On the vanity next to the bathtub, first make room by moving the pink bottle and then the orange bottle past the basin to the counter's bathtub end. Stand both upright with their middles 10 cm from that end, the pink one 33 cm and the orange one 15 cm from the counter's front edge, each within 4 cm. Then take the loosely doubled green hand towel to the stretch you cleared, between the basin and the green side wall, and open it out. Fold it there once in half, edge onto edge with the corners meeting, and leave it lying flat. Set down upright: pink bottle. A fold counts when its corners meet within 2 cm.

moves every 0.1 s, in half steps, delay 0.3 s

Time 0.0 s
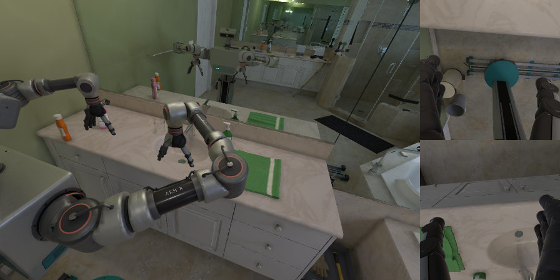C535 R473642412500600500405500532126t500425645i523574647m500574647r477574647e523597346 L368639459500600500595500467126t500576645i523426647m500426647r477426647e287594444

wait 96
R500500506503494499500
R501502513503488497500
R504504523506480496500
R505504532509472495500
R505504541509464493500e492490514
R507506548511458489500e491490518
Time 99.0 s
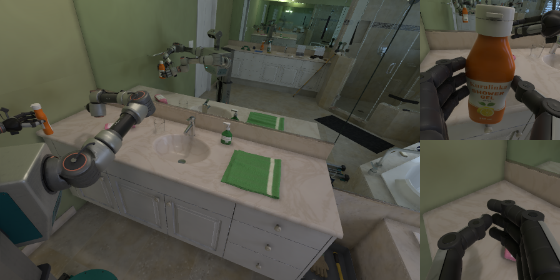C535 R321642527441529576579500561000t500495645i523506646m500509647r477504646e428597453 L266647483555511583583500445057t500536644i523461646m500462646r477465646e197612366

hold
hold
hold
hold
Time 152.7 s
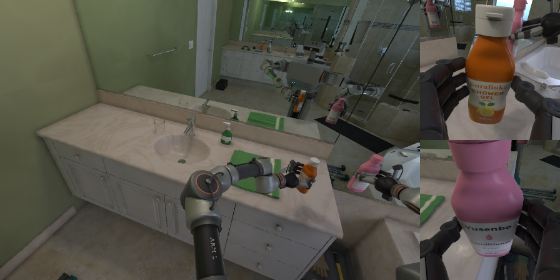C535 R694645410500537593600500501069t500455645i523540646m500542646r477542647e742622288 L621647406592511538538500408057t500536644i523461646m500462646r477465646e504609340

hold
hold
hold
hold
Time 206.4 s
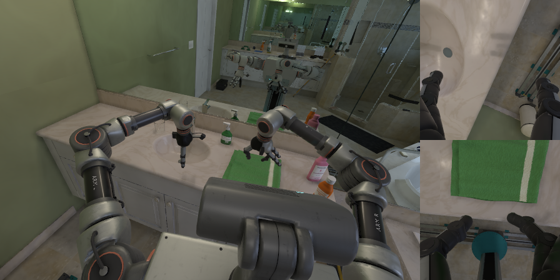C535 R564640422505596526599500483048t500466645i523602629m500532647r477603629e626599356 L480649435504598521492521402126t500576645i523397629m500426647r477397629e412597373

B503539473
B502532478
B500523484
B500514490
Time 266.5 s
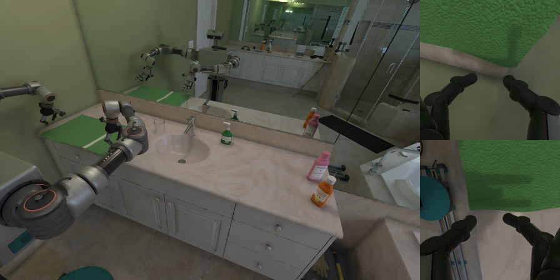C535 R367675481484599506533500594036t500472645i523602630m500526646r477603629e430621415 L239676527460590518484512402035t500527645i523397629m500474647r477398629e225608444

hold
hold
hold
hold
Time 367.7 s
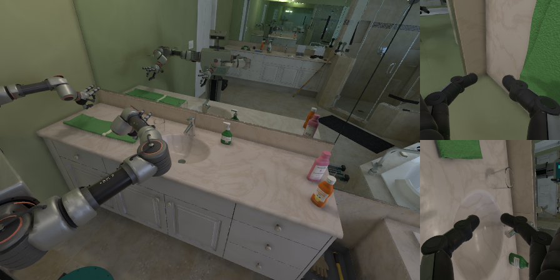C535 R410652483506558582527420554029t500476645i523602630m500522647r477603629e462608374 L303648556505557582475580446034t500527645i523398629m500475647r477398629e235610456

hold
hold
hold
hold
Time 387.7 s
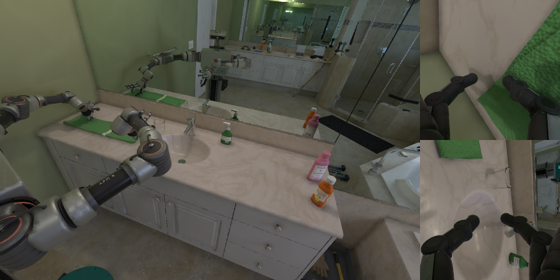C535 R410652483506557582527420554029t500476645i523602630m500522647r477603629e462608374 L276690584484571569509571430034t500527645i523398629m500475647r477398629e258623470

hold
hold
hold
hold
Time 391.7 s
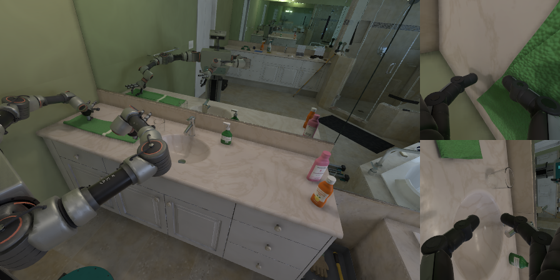C535 R410652483506557582527420554029t500476645i523602630m500522647r477603629e462608374 L276690584484571569509571430034t500526644i523398629m500475647r477398629e258623470

hold
hold
hold
hold
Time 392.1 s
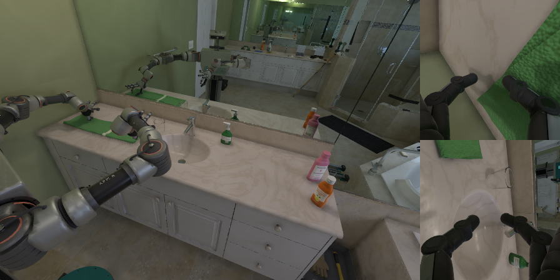C535 R410652483506557582527420554029t500476645i523602630m500522647r477603629e462608374 L276690584484571569509571430034t500526644i523398629m500475647r477398629e258623470

hold
hold
hold
hold
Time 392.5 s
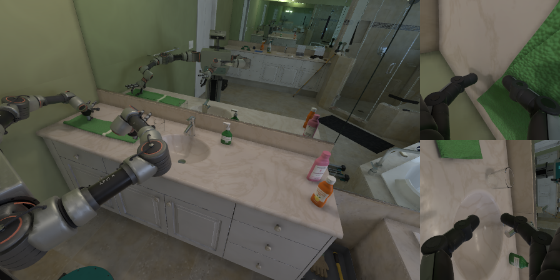C535 R410652483506557582527420554029t500476645i523602630m500522647r477603629e462608374 L276690584484571569509571430034t500526645i523398629m500475647r477398629e258623470

Lt500505502
hold
hold
hold
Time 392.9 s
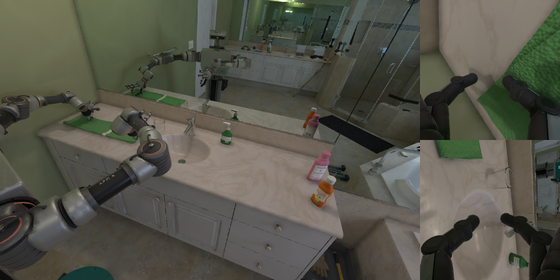C535 R410652483506557582527420554029t500476645i523602630m500522647r477603629e462608374 L276690584484571569509571430034t500526645i523398629m500475647r477398629e258623470

hold
hold
hold
Lt500506501
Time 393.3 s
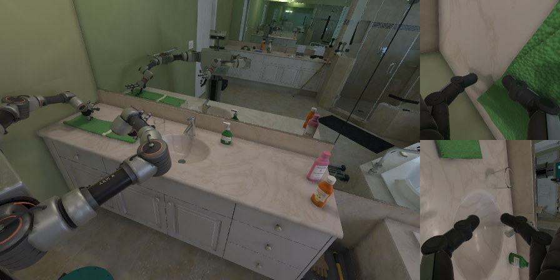C535 R410652483506557582527420554029t500476645i523602630m500522647r477603629e462608374 L276690584484571569509571430033t500526645i523398629m500475647r477398629e258623470

hold
hold
hold
hold
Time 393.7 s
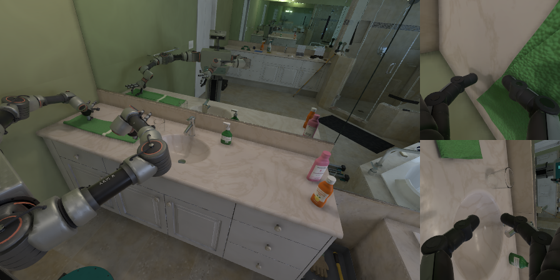C535 R410652483506557582527420554029t500476645i523602630m500522647r477603629e462608374 L276690584484571569509571430033t500526645i523398629m500475647r477398629e258623470

hold
hold
hold
hold
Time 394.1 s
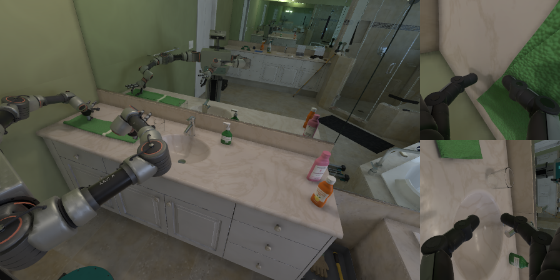C535 R410652483506557582527420554029t500476645i523602630m500522647r477603629e462608374 L276690584484571569509571430033t500526645i523398629m500475647r477398629e258623470

hold
L498496499
L497486497t500506500
L496474494
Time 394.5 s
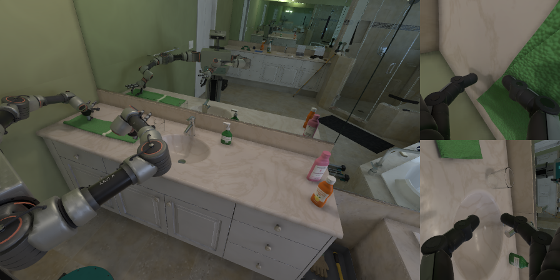C535 R410652483506557582527420554029t500476645i523602630m500522647r477603629e462608374 L276690584484571569509571430033t500526645i523398629m500475647r477398629e258623470

L496462494
L497466492t500498500e487480495
L500476496t500496500e493482495
L501488498t500495500
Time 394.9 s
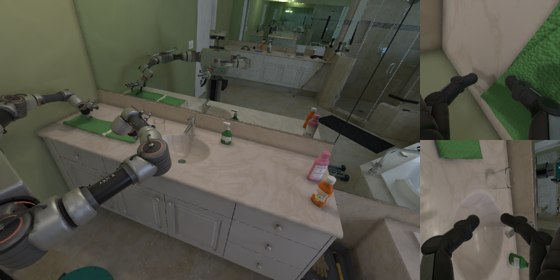C535 R410652483506558582527420554029t500476645i523602630m500522647r477603629e462608374 L275685583484571569509571430039t500531645i523398629m500475647r477398629e255621468

hold
hold
hold
hold
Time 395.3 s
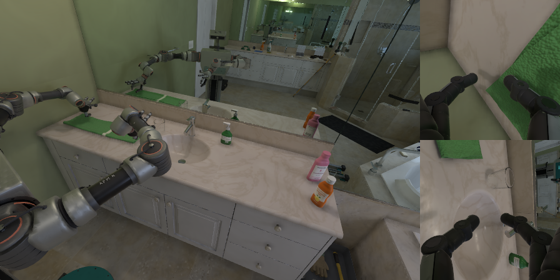C535 R410652483506558582527420554029t500476645i523602630m500522647r477603629e462608374 L275681582484571569509571430035t500527645i523398629m500475647r477398629e254618468

hold
hold
hold
B499503499
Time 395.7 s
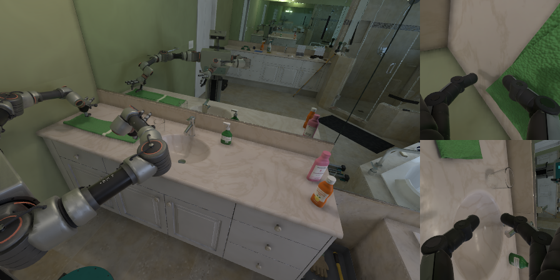C535 R410652483506558582527420554029t500476645i523602630m500522647r477603629e462608374 L275681582484571569509571430034t500527645i523398629m500475647r477398629e254618468

B496513495
B492527489
B489537484
B488536485
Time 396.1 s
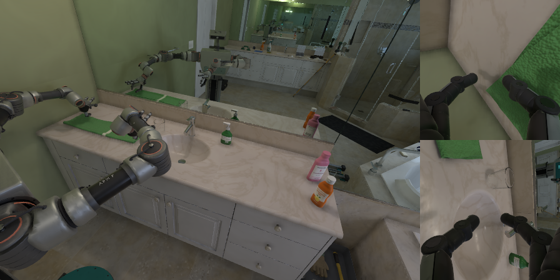C535 R410652483506557582527420554029t500476645i523602630m500522647r477603629e462608374 L275681582484571569508571430034t500527645i523398629m500475647r477398629e253618468

B491525490
hold
hold
hold
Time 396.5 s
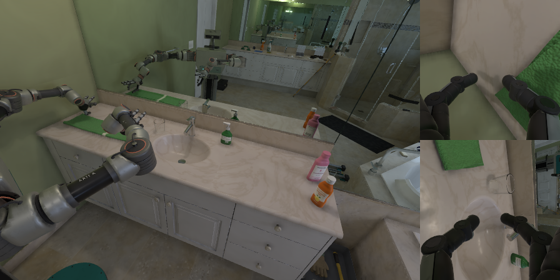C535 R399651485510558581529420553029t500476645i523602630m500522647r477603629e447608374 L269682591488571569506570429034t500527645i523398629m500475647r477398629e244618477

hold
hold
hold
hold
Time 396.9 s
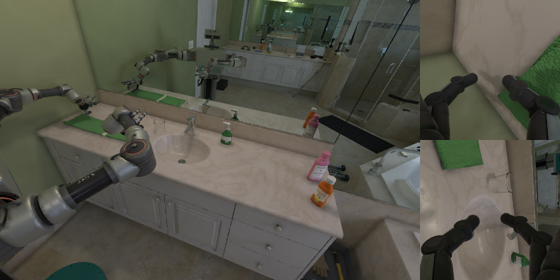C535 R402652484510557581530420553029t500476645i523602630m500522647r477603629e448608373 L272681590487571570505571429034t500527645i523398629m500475647r477398629e244618477

hold
hold
hold
hold
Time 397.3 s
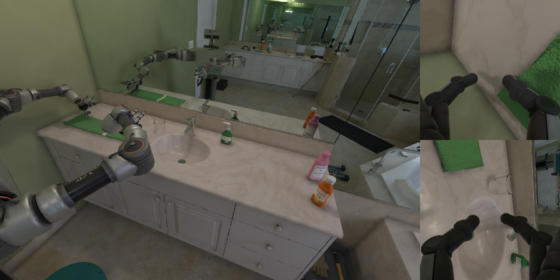C535 R401652485510558581530420553029t500476645i523602630m500522647r477603629e448608373 L270681590487571570505570429034t500527645i523398629m500475647r477398629e244618477

hold
hold
hold
hold
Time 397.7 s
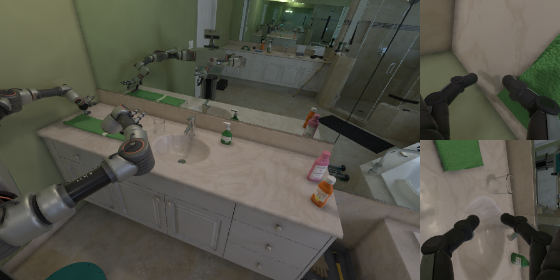C535 R401652485510558581530420553029t500476645i523602630m500522647r477603629e448608373 L270681590487571570505570429034t500527645i523398629m500475647r477398629e244618477

hold
hold
hold
hold
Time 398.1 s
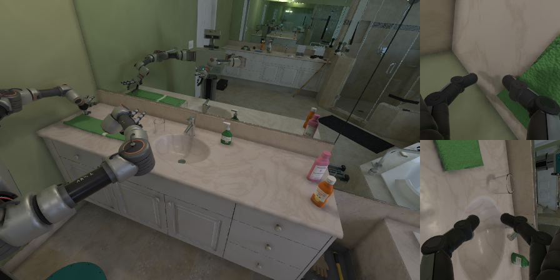C535 R401652485510558581530420553029t500476645i523602630m500522647r477603629e448608373 L271681590487571570505571429034t500527645i523398629m500475647r477398629e244618477

hold
L486502503500502500500
L470506510501506503500
L454508514501508503500
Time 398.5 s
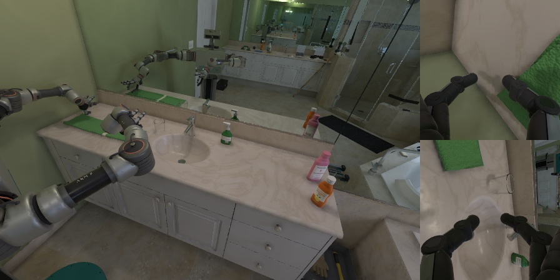C535 R401652485510558581530420553029t500476645i523602630m500522647r477603629e448608373 L271681590487571570505571429034t500527645i523398629m500475647r477398629e244618477

L444510517501510503500
L439512519501512503500
L439512519501510503500
L451508515502508501500
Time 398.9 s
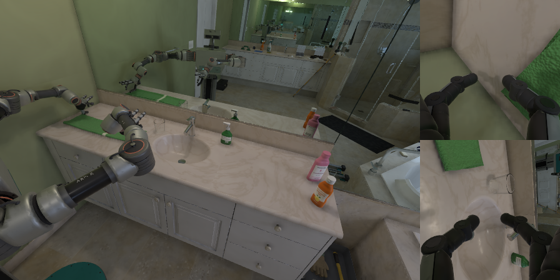C535 R401652485510558581530420553029t500476645i523602630m500522647r477603629e448608373 L261683593490570570500571429034t500527645i523398629m500475647r477398629e241621476

L466506510502506501500
L481504505502504501500
hold
hold
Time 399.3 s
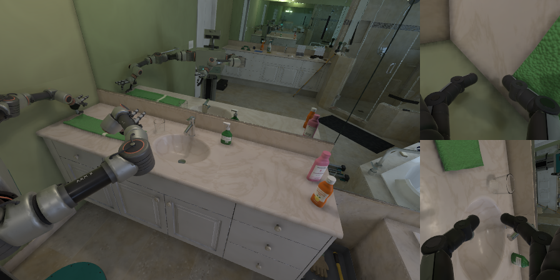C535 R401652485510558581530420553029t500476645i523602630m500522647r477603629e448608373 L251685596493570571495571430034t500527645i523398629m500475647r477398629e240625475

hold
hold
hold
hold
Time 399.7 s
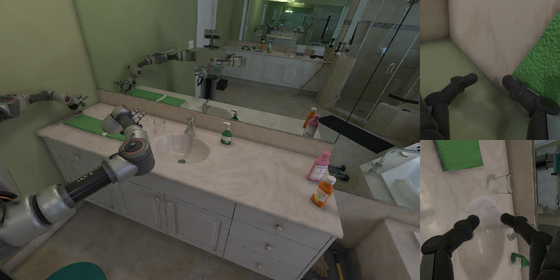C535 R401652485510558581530420553029t500476645i523602630m500522647r477603629e448608373 L250685597494569572494571430034t500527645i523398629m500475647r477398629e239626475

hold
hold
hold
hold
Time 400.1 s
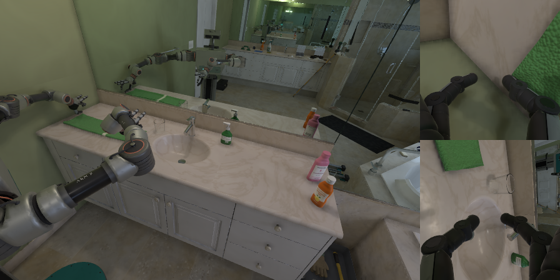C535 R401652485510558581530420553029t500476645i523602630m500522647r477603629e448608373 L250685597494569572494571430034t500527645i523398629m500475647r477398629e239626475

hold
hold
hold
hold
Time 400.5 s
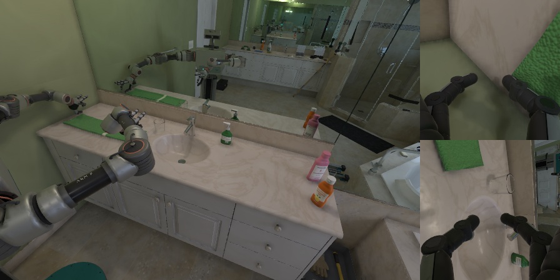C535 R401652485510558581530420553029t500476645i523602630m500522647r477603629e448608373 L250685597494569572494571430034t500527645i523398629m500475647r477398629e239626475

hold
hold
hold
hold
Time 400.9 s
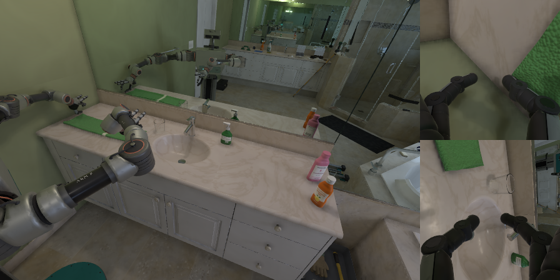C535 R401652485510558581530420553029t500476645i523602630m500522647r477603629e448608373 L250685597494569572494571430034t500527645i523398629m500475647r477398629e239626475

hold
hold
hold
hold
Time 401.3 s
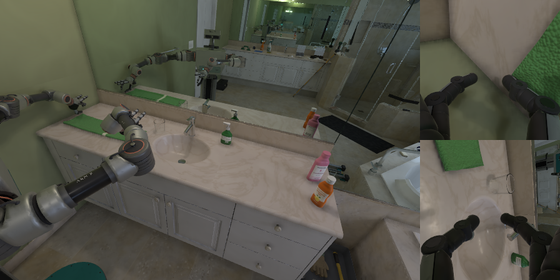C535 R401652485510558581530420553029t500476645i523602630m500522647r477603629e448608373 L250685597494569572494571430034t500527645i523398629m500475647r477398629e239626475

hold
hold
hold
hold
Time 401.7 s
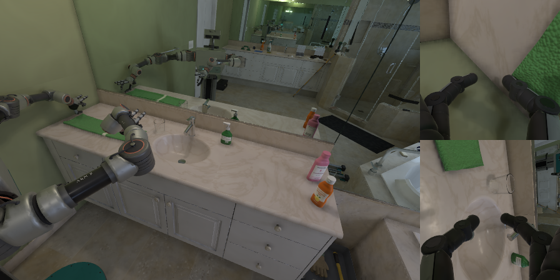C535 R401652485510558581530420553029t500476645i523602630m500522647r477603629e448608373 L250685597494569572494571430034t500527645i523398629m500475647r477398629e239626475

hold
hold
hold
hold
